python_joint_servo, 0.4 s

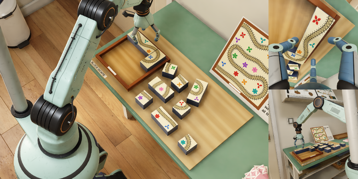R joints -22 44 75 -7 56 26, 541 212 88, -2 -6 -100, 100 -1 -2, 91, tips 0 -54 147, 46 27 147, -47 27 147. Torso joints 265. Base. Camera -105 -651 1345, 28 45 -85, 78 -62 -7
arm.servo_j([-0.382, 0.759, 1.312, -0.121, 0.973, 0.460])
arm.gripper.move(0.091)
arm.move_thumb(0.000, -0.054, 0.147)
arm.move_index(0.046, 0.027, 0.147)
arm.move_middle(-0.047, 0.027, 0.147)
torso.move(0.265)
base.move(0.000, 0.000, 0.000)

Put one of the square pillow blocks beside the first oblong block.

arm.servo_j([-0.281, 0.642, 1.501, -0.094, 0.894, 0.619])
arm.gripper.move(0.077)
arm.move_thumb(0.000, -0.047, 0.147)
arm.move_index(0.039, 0.023, 0.147)
arm.move_middle(-0.040, 0.023, 0.147)
